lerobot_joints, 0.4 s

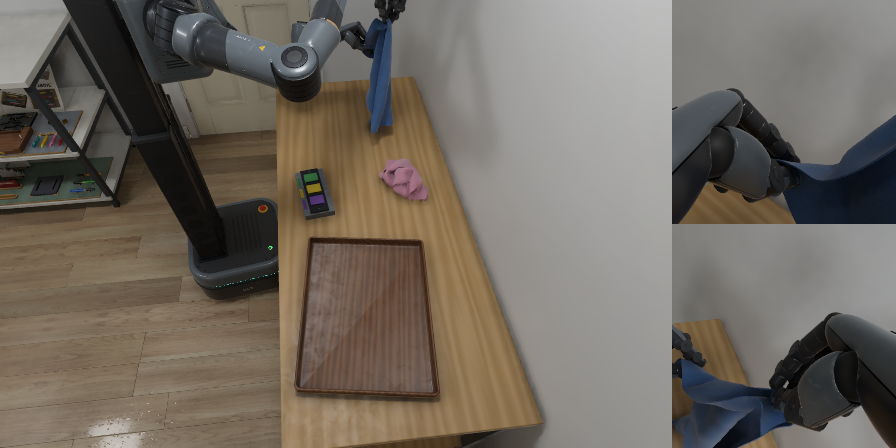R joints 65 57 -45 110 67 -77 36, 618 -98 419, 0 -1 -100, 90 44 0, 0, tips 16 42 121, 24 55 124, 6 53 123, -14 43 56. L joints 13 14 -43 102 -45 -54 121, 613 4 275, 69 -52 -50, -70 -66 -29, 0, tips 17 -38 124, 24 -51 125, 6 -47 124, -14 -42 56. Torso joints 766. Base. Camera 209 -1118 953, 14 57 -81, 97 -25 -1
{"right_j1.pos": 65.0, "right_j2.pos": 57.4, "right_j3.pos": -45.4, "right_j4.pos": 110.3, "right_j5.pos": 66.6, "right_j6.pos": -76.8, "right_j7.pos": 36.4, "right_grip.pos": 0, "right_thumb_x.pos": 16.2, "right_thumb_y.pos": 41.9, "right_thumb_z.pos": 121.3, "right_index_x.pos": 24.2, "right_index_y.pos": 55.2, "right_index_z.pos": 123.9, "right_middle_x.pos": 5.6, "right_middle_y.pos": 52.5, "right_middle_z.pos": 122.6, "right_ring_x.pos": -13.5, "right_ring_y.pos": 42.7, "right_ring_z.pos": 56.3, "left_j1.pos": 12.8, "left_j2.pos": 13.6, "left_j3.pos": -42.6, "left_j4.pos": 102.5, "left_j5.pos": -44.9, "left_j6.pos": -53.7, "left_j7.pos": 121.4, "left_grip.pos": 0, "left_thumb_x.pos": 16.7, "left_thumb_y.pos": -37.9, "left_thumb_z.pos": 124.3, "left_index_x.pos": 23.8, "left_index_y.pos": -51.2, "left_index_z.pos": 125.1, "left_middle_x.pos": 5.6, "left_middle_y.pos": -46.7, "left_middle_z.pos": 124.3, "left_ring_x.pos": -13.5, "left_ring_y.pos": -42.5, "left_ring_z.pos": 56.3, "t1.pos": 765.6, "forward.pos": 0.0, "left.pos": 0.0, "turn_left.pos": 0.0}

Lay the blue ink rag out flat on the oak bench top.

{"right_j1.pos": 65.8, "right_j2.pos": 55.6, "right_j3.pos": -45.6, "right_j4.pos": 105.2, "right_j5.pos": 67.6, "right_j6.pos": -75.3, "right_j7.pos": 32.2, "right_grip.pos": 0, "right_thumb_x.pos": 20.4, "right_thumb_y.pos": 65.3, "right_thumb_z.pos": 110.0, "right_index_x.pos": 23.3, "right_index_y.pos": 42.0, "right_index_z.pos": 118.5, "right_middle_x.pos": 5.6, "right_middle_y.pos": 42.4, "right_middle_z.pos": 117.4, "right_ring_x.pos": -13.3, "right_ring_y.pos": 41.9, "right_ring_z.pos": 57.1, "left_j1.pos": 19.2, "left_j2.pos": 18.4, "left_j3.pos": -40.6, "left_j4.pos": 104.3, "left_j5.pos": -31.4, "left_j6.pos": -55.5, "left_j7.pos": 106.4, "left_grip.pos": 0, "left_thumb_x.pos": 21.7, "left_thumb_y.pos": -71.8, "left_thumb_z.pos": 107.7, "left_index_x.pos": 21.8, "left_index_y.pos": -32.4, "left_index_z.pos": 116.2, "left_middle_x.pos": 5.6, "left_middle_y.pos": -33.1, "left_middle_z.pos": 115.0, "left_ring_x.pos": -13.4, "left_ring_y.pos": -42.3, "left_ring_z.pos": 56.6, "t1.pos": 765.6, "forward.pos": 0.1, "left.pos": 0.0, "turn_left.pos": 0.0}
